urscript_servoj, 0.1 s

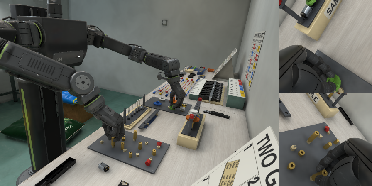R joints 99 58 -123 105 -120 33 -134, 547 -244 43, 0 0 -100, 94 34 0, 4, tips 13 30 104, 20 46 105, 6 48 106, -8 34 50, -18 34 45. L joints 68 30 -71 68 63 -68 16, 634 172 28, -23 10 -97, -91 32 25, 5, tips 13 -30 105, 20 -47 106, 6 -48 105, -8 -35 50, -18 -34 46. Torso joints 654. Base. Camera 829 -677 377, -39 86 -33, 90 43 6
servoj([1.7358, 1.0078, -2.1547, 1.8287, -2.1002, 0.5790, -2.3381]) # right
rq_move(241) # right
set_thumb([0.013, 0.030, 0.104]) # right
set_index([0.020, 0.046, 0.105]) # right
set_middle([0.006, 0.048, 0.106]) # right
set_ring([-0.008, 0.034, 0.050]) # right
set_little([-0.018, 0.034, 0.045]) # right
servoj([1.1888, 0.5229, -1.2451, 1.1787, 1.0931, -1.1864, 0.2822]) # left
rq_move(239) # left
set_thumb([0.013, -0.030, 0.105]) # left
set_index([0.020, -0.047, 0.106]) # left
set_middle([0.006, -0.048, 0.105]) # left
set_ring([-0.008, -0.035, 0.050]) # left
set_little([-0.018, -0.034, 0.046]) # left
set_torso([0.654])
set_base([0.000, 0.000, 0.0000])

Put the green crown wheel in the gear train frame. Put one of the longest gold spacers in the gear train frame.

servoj([1.7541, 1.0143, -2.1537, 1.8377, -2.0786, 0.5908, -2.3539]) # right
rq_move(255) # right
set_thumb([0.013, 0.036, 0.102]) # right
set_index([0.020, 0.043, 0.105]) # right
set_middle([0.005, 0.046, 0.104]) # right
set_ring([-0.008, 0.034, 0.051]) # right
servoj([1.1985, 0.5273, -1.2410, 1.1901, 1.0964, -1.2003, 0.2859]) # left
rq_move(255) # left
set_thumb([0.013, -0.037, 0.102]) # left
set_index([0.019, -0.044, 0.104]) # left
set_middle([0.006, -0.044, 0.104]) # left
set_base([0.000, 0.000, 0.0001])
